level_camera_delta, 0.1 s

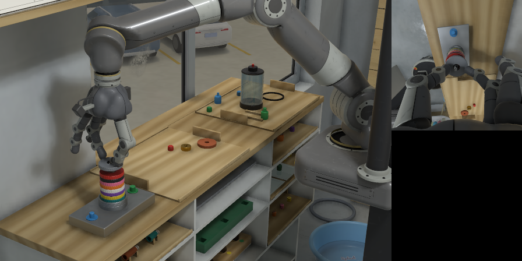R -196 650 1374, -1 100 0, -75 -1 66, 32, tips 0 -26 176, 30 94 176, 0 29 178, -30 108 170. Base. Camera 812, 0 39 92, 100 -1 0

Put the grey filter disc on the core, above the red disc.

R501505499500500500485t500509497i500500500m500484495r500501499
